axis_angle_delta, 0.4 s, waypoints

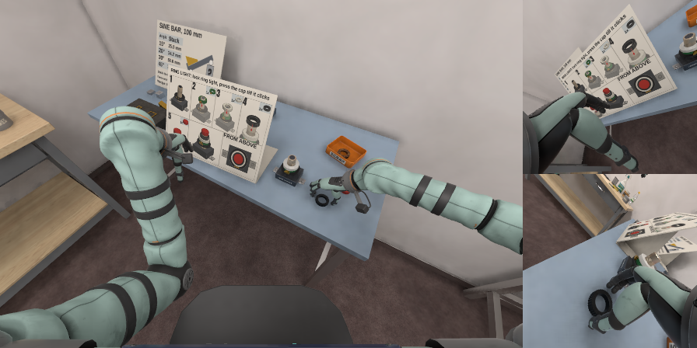R 438 -203 881, 0 0 -100, 53 85 0, 54, tips 13 6 105, 18 73 105, 4 72 105. L 432 193 1064, 0 0 -100, -100 0 0, 81, tips 13 10 103, 18 -89 104, 3 -90 105. Base. Head 0 50. Camera 90 -1 1462, 61 0 -79, 0 -100 0

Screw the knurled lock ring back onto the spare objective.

right position: 0.0 0.0 -0.8; rotation: 0.64 -0.18 -0.74 0.7; gripper: 5.4; thumb: 0.0 0.0 0.0; index: 0.0 0.0 0.0; middle: 0.0 -0.1 0.0
left position: 0.0 0.1 0.0; rotation: -0.67 -0.74 -0.01 0.1
base: 0.0 0.0 0.0
head: 0.5 -0.2
